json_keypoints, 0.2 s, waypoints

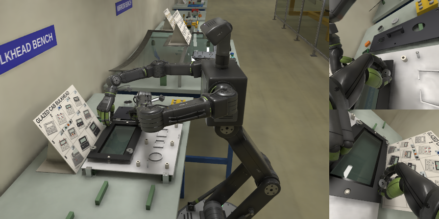R 591 -86 82, 1 2 -100, 36 93 2, 24, tips 15 25 125, 24 65 126, 7 64 126, -10 40 66, -21 39 60. L 419 -60 80, 0 -1 -100, -41 91 -1, 19, tips 21 -29 124, 23 -65 126, 5 -61 124, -10 -43 56, -22 -42 51. Base. Camera 291 1362 846, 0 -90 -43, -100 1 -1
{"right": {"points": [589.6, -88.7, 202.2, 583.4, -106.9, 81.7, 599.1, -65.8, 82.8], "thumb": [15.0, 25.4, 124.5], "index": [24.0, 65.1, 125.5], "middle": [6.5, 63.7, 125.7], "ring": [-9.8, 40.2, 65.8], "little": [-21.0, 38.8, 59.7]}, "left": {"points": [418.9, -58.9, 200.2, 411.5, -42.3, 80.0, 427.3, -77.6, 80.4], "thumb": [20.7, -29.3, 124.0], "index": [23.1, -65.0, 125.8], "middle": [4.5, -60.7, 124.5], "ring": [-10.4, -42.8, 55.7], "little": [-21.7, -41.7, 50.7]}, "base": [0.0, 0.0, 0.000]}

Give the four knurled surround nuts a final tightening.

{"right": {"points": [589.7, -89.4, 201.9, 586.7, -99.2, 81.7, 595.9, -75.1, 82.2], "thumb": [18.0, 56.4, 113.5], "index": [22.0, 52.1, 121.5], "middle": [5.5, 50.7, 119.7], "ring": [-9.8, 40.2, 62.8], "little": [-21.0, 38.8, 56.7]}, "left": {"points": [419.1, -59.3, 200.1, 415.0, -49.5, 80.0, 424.4, -71.0, 80.2], "thumb": [7.4, -60.6, 109.9], "index": [21.2, -46.9, 120.0], "middle": [5.5, -48.1, 118.7], "ring": [-10.6, -43.1, 55.4], "little": [-21.2, -41.1, 51.1]}, "base": [-0.1, 0.0, 0.000]}
